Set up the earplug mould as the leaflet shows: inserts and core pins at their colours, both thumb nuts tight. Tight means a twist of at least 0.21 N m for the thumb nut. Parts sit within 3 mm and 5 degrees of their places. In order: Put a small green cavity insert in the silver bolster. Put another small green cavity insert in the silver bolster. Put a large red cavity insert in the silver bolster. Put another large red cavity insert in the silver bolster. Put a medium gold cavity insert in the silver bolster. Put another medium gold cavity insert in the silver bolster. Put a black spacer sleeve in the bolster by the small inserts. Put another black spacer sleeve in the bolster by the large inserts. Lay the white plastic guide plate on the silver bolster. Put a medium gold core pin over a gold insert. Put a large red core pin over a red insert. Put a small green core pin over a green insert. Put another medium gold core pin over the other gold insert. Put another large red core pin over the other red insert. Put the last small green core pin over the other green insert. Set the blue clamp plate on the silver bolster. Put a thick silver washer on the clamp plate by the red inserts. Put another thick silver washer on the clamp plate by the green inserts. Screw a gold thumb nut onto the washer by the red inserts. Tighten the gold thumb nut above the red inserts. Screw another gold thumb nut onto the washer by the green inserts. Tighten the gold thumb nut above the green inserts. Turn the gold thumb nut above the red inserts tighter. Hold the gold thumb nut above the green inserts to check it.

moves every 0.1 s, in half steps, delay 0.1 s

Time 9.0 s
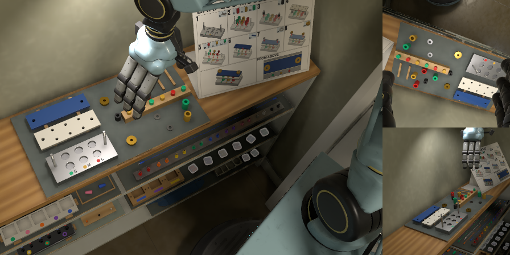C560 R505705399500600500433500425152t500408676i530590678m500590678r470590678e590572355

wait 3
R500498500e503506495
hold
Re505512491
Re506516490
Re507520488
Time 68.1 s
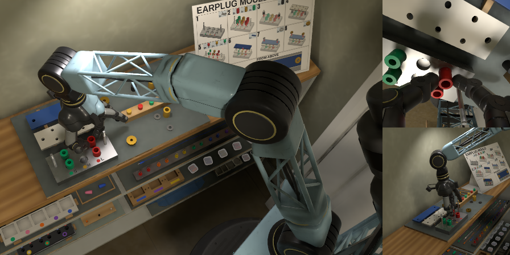C560 R462763389514599493559498580018t500478676i530605671m500519678r470605671e552652353

R500504500
R500504500
R500504500
hold
hold
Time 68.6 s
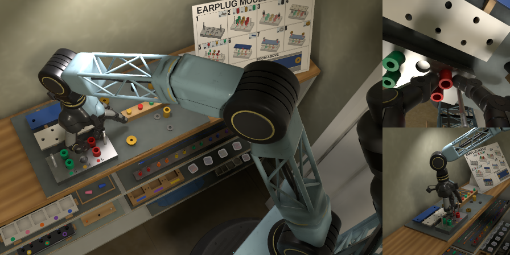C560 R461765389514599493559498580018t500478676i530605671m500519678r470605671e551652353

hold
R500500500t500502499m500497499
R501502498t500499500m500499500
Rm500501500
Rt500499500m500501500
Rt500499500m500501500
Rt500498500m500502500
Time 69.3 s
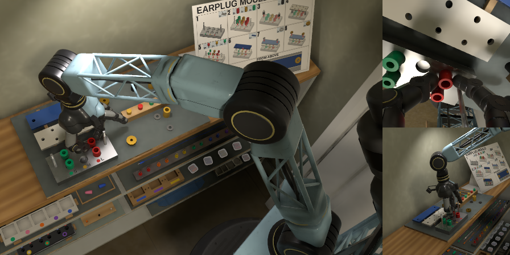C560 R462765388514599493559498580021t500476676i530605671m500520679r470605671e551652353

Rt500495500i500501499m500505500r500501499
Ri500510494m500506500r500510493
Rt500497500i500513491r500514490
Rt500499500i500513491m500502499r500514490
Ri500510492r500511492
Ri500507494r500507495
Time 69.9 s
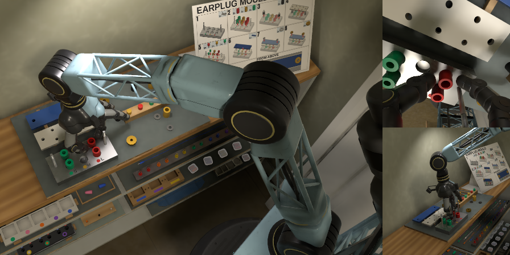C560 R462765389514599493559498580030t500472676i530618662m500526678r470619662e551652353

Ri500505496r500504497
hold
Rr500501499
hold
hold
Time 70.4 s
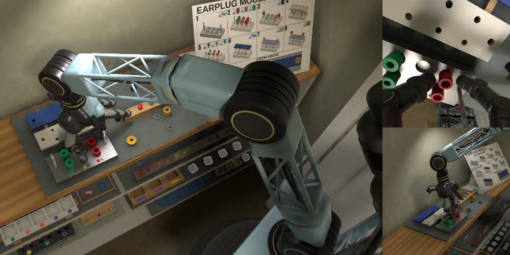C560 R462765388514599493559498580030t500472676i530625657m500526678r470624657e551652353

R502490501m500501500
R502478501
R500464500
R498458503500498500500
R505456519501490503500
R513456536500482504500
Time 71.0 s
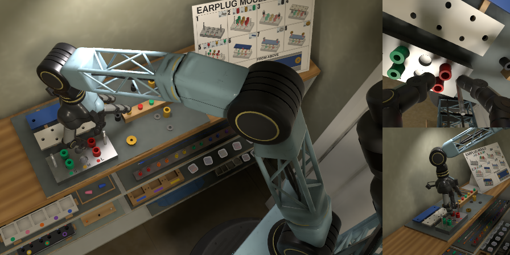C560 R462757389514599493558498581031t500472676i530625657m500526678r470625657e554650353

R519460545499476506500
R522470541499472506500
R523484531500468504500
R522494521499464502500
R523500516500464500500
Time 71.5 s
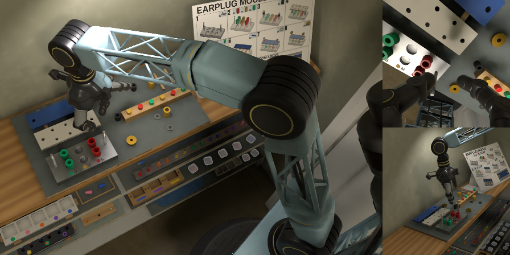C560 R467749399510599495536501593031t500472676i530625657m500526678r470625657e561648354

R523500516502464501500
R526500516501466503500
R523500516499466502500
R523498516500464500500
R523500516500464500500
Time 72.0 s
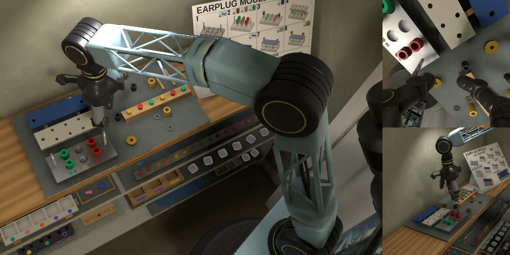C560 R473749403510600499503501600031t500472676i530625657m500526678r470625657e566646355

R524500515501464503500e525492506
R525498517501466503500
R526498516499466502500
R521500515499464502500
R523500516500464500500
